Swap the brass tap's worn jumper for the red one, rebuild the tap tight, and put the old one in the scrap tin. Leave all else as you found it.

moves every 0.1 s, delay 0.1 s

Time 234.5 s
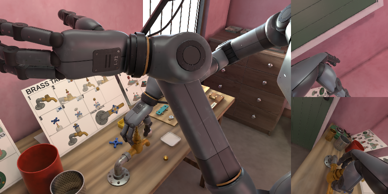C533 R495652411500600502429502430049t517514623i527580624m506580625r487540566e585591477 L462528334414483548549501587096t517513622i529394623m506393625r482393621e558611310

R498501502499453500500
R498501501499453500500
R499501500499450499500
R499501500499448499500t500503500i500497500m500497500
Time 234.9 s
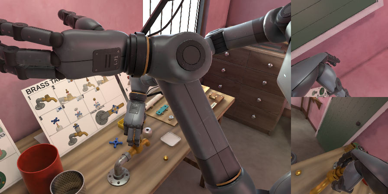C533 R495653412499600501482501402049t517514623i527580624m506580625r487540566e575584476 L462528334414483548549501587096t517513622i529394623m506393625r482393621e558611310

R498500499499447499500t500506500i500495500m500495500
R499500499500451499500t500505500m500495500
R500500498500469500500t500504500i500495500m500495500
R500500499500488500500t500503500i500496500m500495500
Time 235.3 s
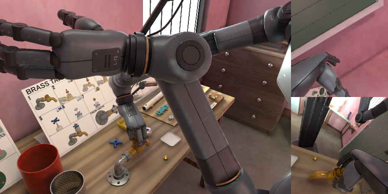C533 R494653412500600500551500414040t517519623i526575624m506575625r487540566e559582460 L462528333414483548549501587096t517513622i529394623m506393625r482393621e558611310

R501499501t500503500i500496500m500495500
R501499501t500503500i500496500m500495500
Rt500503500i500496500m500495500
Rt500504500i500496500m500499500
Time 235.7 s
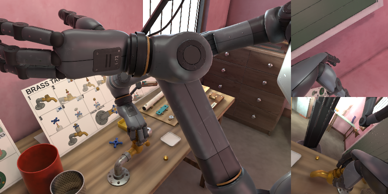C533 R495653412500600500555500417030t517522623i526569624m506569625r487540566e557581458 L463528334414483548549501587096t517513622i529394623m506393625r482393621e558611310

Rt500504500i500496500
Rt500504500i500501500
Rt500507498i500497499m500495498
Rt502523493i499488497m500487495r500500498
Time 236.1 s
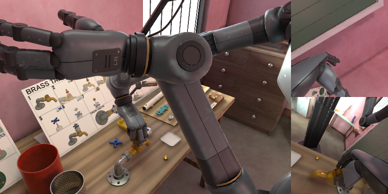C533 R494653412500600500555500417027t517525623i526569625m506569625r487540566e557581458 L462528333414483549549501587096t517513622i529394623m506393625r482393621e558611310

Rt504536485i498479493m500479491r500500497
R499500500t505539482i498478492m500478490
R499500500501500500500t505540482i498478492m500477490r500500497
Ri498478492r500500497
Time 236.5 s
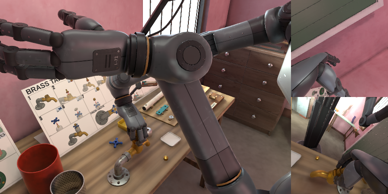C533 R495653412500600500555500417023t516527623i525567624m506568624r487540563e557581457 L462528333414483548549501587096t517513622i529394623m506393625r482393621e558611310

hold
R499500501500500500500t506540481r500500497
R499500501500509500500
R500500500500525500500
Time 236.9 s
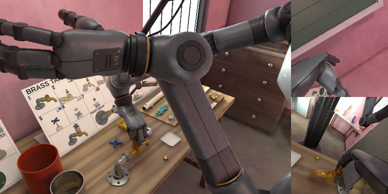C533 R495653412500600500551500414023t517528623i525567624m506567625r487540560e558582459 L462528333414483548549501587096t517513622i529394623m506393625r482393621e558611310

R500500500500536500500r500501498
R500500500500540500500
R500500500500537500500e527502527
R500500500500532500500r500501499
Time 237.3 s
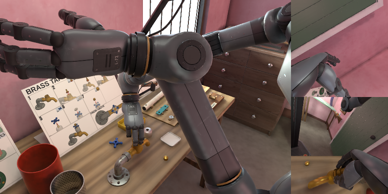C533 R495653412500600500506500400023t516527623i525566624m506568625r487541558e567584468 L463528334414483549549501587096t517513622i529394623m506393625r482393621e558611310

R499500500500528500500
R500500501500526500500
R500500501500526500500
R500500501500526500500
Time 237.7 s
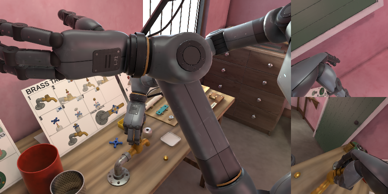C533 R495653411500600500460500408023t516527623i525566624m506568625r487542557e577585477 L462528333414483548549501587096t517513622i529394623m506393625r482393621e558611310

R500500501500526500500
R500500500500526500500
R500499500500526500500
R500499500500526500500
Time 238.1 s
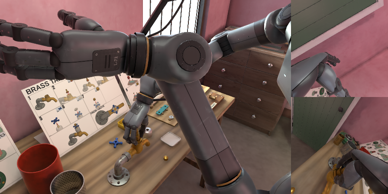C533 R495653411500600500429500430023t516528623i525566624m506568625r487542557e584589478 L462528333414483548549501587096t517513622i529394623m506393625r482393621e558611310

R500500500501526500500
R500500500501526500500
R500500501500526500500
R500499501500526500500
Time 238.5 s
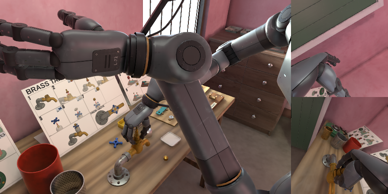C533 R495653411500600500408500462023t516528623i525566624m506568625r487542557e590599473 L462528333414483548549501587096t517513622i529394623m506393625r482393621e558611310

R500499500500526499500
R500500500500526499500t508539481m500476488r500501499
R501500501501526500500
R501499501501526500500e498513481
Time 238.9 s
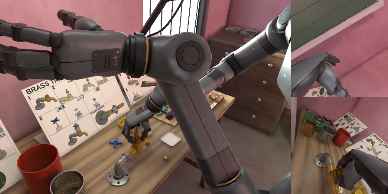C533 R494653411499600500400499499023t515528623i525566624m506568625r486543556e592607465 L462528333414483548549501587096t517513622i529394623m506393625r482393621e558611310

R501500501500527499500
R501500501500527499500
R501499501500526499500
R501500501501527499500
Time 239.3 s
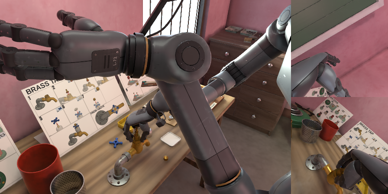C533 R494653410500600500407500537023t512528623i525566624m506569625r486543556e591612456 L462528333414483548549501587096t517513622i529394623m506393625r482393621e558611310

R502500501501523499500t513540481
R501499500500516500500
R501499499500511500500
R501499499500509499500t516540481
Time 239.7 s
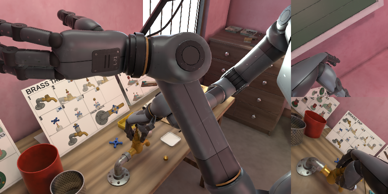C533 R494653411499600500420499559021t510528622i525565624m506568625r486543556e589614448 L462528334414483549549501587096t517513622i529394623m506393625r482393621e557611310

R501500500500509499500
R501500499500510499500e494500492
R500499499499510499500
R500500500500500500500t518540480
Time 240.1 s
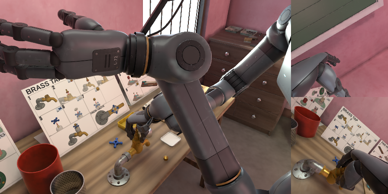C533 R494653411499600500427499569021t509528622i525565624m506567625r486543556e587614445 L462528334414483549549501587096t517513622i529394623m506393625r482393621e557611310

hold
Rt520540480
hold
hold
Rt517538483i498482493m500479490
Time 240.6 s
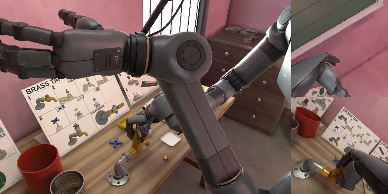C533 R494653411499600501424499565021t511528622i525565624m506567625r486543556e588614447 L462528334414483549549501587096t517513622i529394623m506393625r482393621e557611310

Rt509518495i499492497m500490496
Rt500499500i500501500m500501500
R500499499
Rt501498500i500501500m500502500
Rt501498500i500501500m500503500
Rt501497500i500503500m500504500
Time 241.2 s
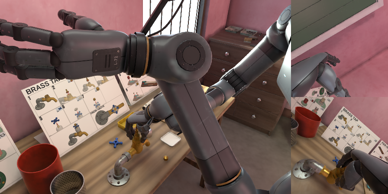C533 R494653411499600501425499566026t510526622i525568624m506568625r486543556e587614446 L462528334414483548549501587096t517513622i529394623m506393625r482393621e558611310

R500500500500500500500t504490500i501511500m500509499r500498504
Rt505486501i501515501m500512500r500497506
Rt505490501i501510501m500508500r500498507
Ri500503500r500499506
